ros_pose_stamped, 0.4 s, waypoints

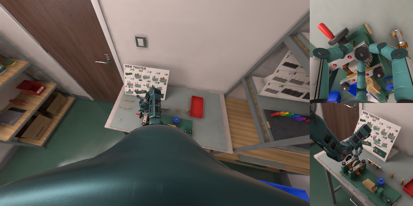R 470 97 124, 0 0 -100, 32 -95 0, 37, tips 0 -27 152, 23 13 152, -23 13 152. Base. Camera 97 5 912, 50 3 -87, 7 -100 0
pose: {position: {x: 0.4699, y: 0.0970, z: 0.1237}, orientation: {x: 0.987, y: 0.163, z: -0.002, w: 0.000}}
gripper: {position: 0.0365}
thumb: {thumb_x: 0.0000, thumb_y: -0.0270, thumb_z: 0.1524}
index: {index_x: 0.0228, index_y: 0.0132, index_z: 0.1521}
middle: {middle_x: -0.0228, middle_y: 0.0132, middle_z: 0.1523}
base: {forward: 0.0000, left: 0.0000, turn_left: 0.000}

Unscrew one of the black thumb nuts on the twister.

pose: {position: {x: 0.4696, y: 0.0966, z: 0.1236}, orientation: {x: 0.982, y: -0.190, z: 0.000, w: 0.001}}
gripper: {position: 0.0375}
thumb: {thumb_x: 0.0000, thumb_y: -0.0273, thumb_z: 0.1529}
index: {index_x: 0.0230, index_y: 0.0131, index_z: 0.1520}
middle: {middle_x: -0.0234, middle_y: 0.0134, middle_z: 0.1526}
base: {forward: -0.0001, left: 0.0000, turn_left: 0.000}
